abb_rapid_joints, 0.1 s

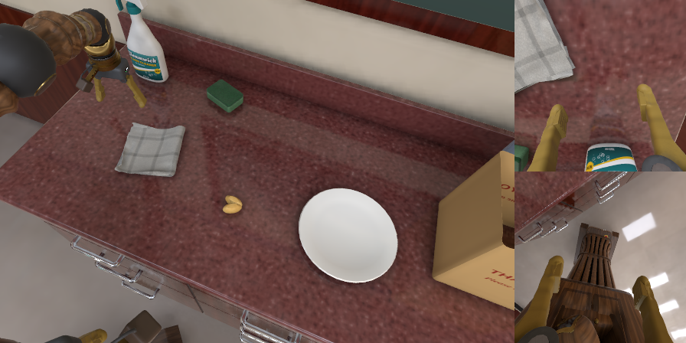R joints 154 2 58 113 -29 -58 71, 299 19 1143, 0 -1 -100, 0 -100 1, 100. L joints 109 31 -53 61 49 -61 -17, 385 680 935, 0 0 -100, -86 51 0, 100. Torso joints 443. Camera 443 -20 1574, 25 47 -85, 92 -39 6
T_ROB_R: MoveAbsJ [154.3,2.1,58.1,113.1,-28.6,-57.5,71.3], vmax, fine, tool0;
T_ROB_R: g_MoveTo 100.0;
T_ROB_L: MoveAbsJ [108.5,31.1,-52.7,60.9,49.4,-61.0,-16.7], vmax, fine, tool0;
T_ROB_L: g_MoveTo 99.8;
Set_torso [442.7];

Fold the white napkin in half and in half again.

T_ROB_L: MoveAbsJ [109.7,31.3,-52.4,62.6,49.9,-60.1,-18.1], vmax, fine, tool0;
T_ROB_L: g_MoveTo 100.0;
